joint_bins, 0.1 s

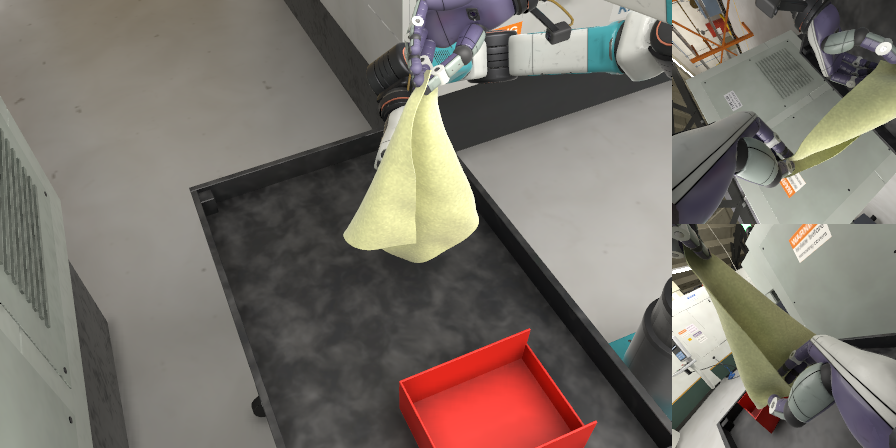R joints 55 53 -31 102 117 -55 35, 536 -122 1057, -31 90 -31, 95 33 1, 27, tips 15 27 122, 21 69 123, 4 68 123, -12 68 119, -27 71 108. L joints 146 1 -103 86 71 -77 1, 570 -100 1256, 73 62 -30, -58 79 21, 0, tips 14 -44 122, 21 -54 121, 3 -48 123, -12 -48 119, -28 -50 106. Torso joints 303. Camera 853 438 1698, -19 -64 -74, -93 36 -8

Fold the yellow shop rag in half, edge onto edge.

128 128 128 128 128 128 128 56 128 130 128 128 126 128 128 126 128 128 126 128 128 127 128 128 128 128 128 128 128 128 0 128 128 128 128 128 128 128 128 128 128 128 128 128 128 128 128
